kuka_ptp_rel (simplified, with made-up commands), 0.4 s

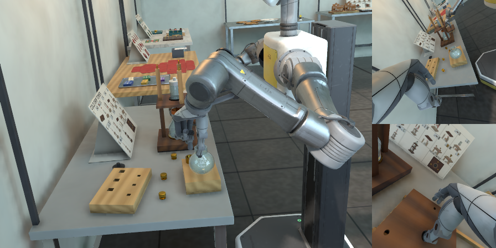R joints -14 79 -14 118 44 -39 39, 481 -528 46, 0 0 -100, 100 4 0, 88, tips 10 -1 133, 26 103 135, 6 103 135, -11 43 71. L joints 3 76 31 110 113 -98 -37, 442 519 315, 0 0 -100, -45 89 0, 21, tips 14 -24 134, 17 -77 135, 7 -47 80, -11 -44 71. Torso joints 656. Base. Camera 456 1425 727, 1 -94 -35, -100 2 -7

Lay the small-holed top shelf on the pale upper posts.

R: PTP_REL {A1 -0.05, A2 -1.26, A3 -0.33, A4 -0.72, A5 -1.22, A6 0.63, A7 -0.30}
L: GRIP(21.1)
